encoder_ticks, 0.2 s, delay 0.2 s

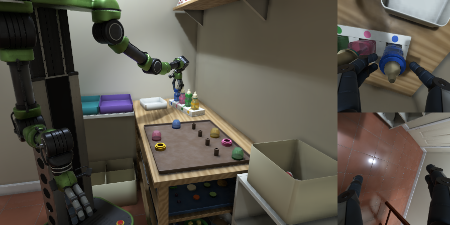R joints 14 -11 117 0 -103 0, 471 -320 830, 66 -17 -73, 71 -18 68, 126, tips 0 -75 146, 12 74 147, -12 74 147. L joints 84 52 44 -37 -81 -109, 83 914 929, 0 0 -100, -90 44 0, 65, tips 0 41 145, 12 -41 147, -12 -41 147. Torso joints 618. Base. Camera 994 -642 1350, -51 80 -32, 84 54 0
2211,1918,3381,2047,878,2049,126,0,-75,146,12,74,147,-12,74,147,3008,2639,2545,1623,1122,805,65,0,41,145,12,-41,147,-12,-41,147,618,0,0,2048

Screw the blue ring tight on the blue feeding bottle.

2212,1918,3381,2047,878,2049,126,0,-75,146,12,74,147,-12,74,147,3005,2713,2401,1595,1063,992,66,0,42,145,12,-41,147,-12,-41,147,618,0,0,2048
